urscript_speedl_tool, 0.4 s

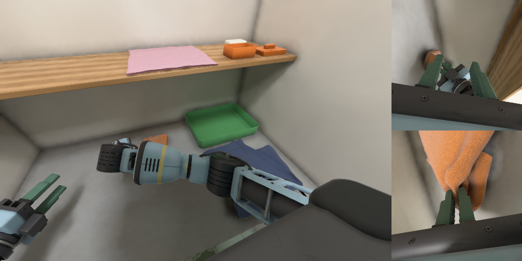R -262 465 373, -18 73 66, 33 67 -66, 8. L -390 374 189, 8 12 99, 21 -97 11, 46. Base. Head -22 42. Camera 1327, 0 67 74, 100 0 0

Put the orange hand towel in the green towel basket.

speedl(in_tool([-0.035, 0.022, 0.024, -0.14, 0.00, -0.02]), a=5) # right
rq_move(245) # right
speedl(in_tool([0.000, 0.000, 0.000, 0.00, 0.00, 0.00]), a=5) # left
rq_move(149) # left
set_base([0.000, 0.000, 0.000])
set_head([0.00, 0.00])
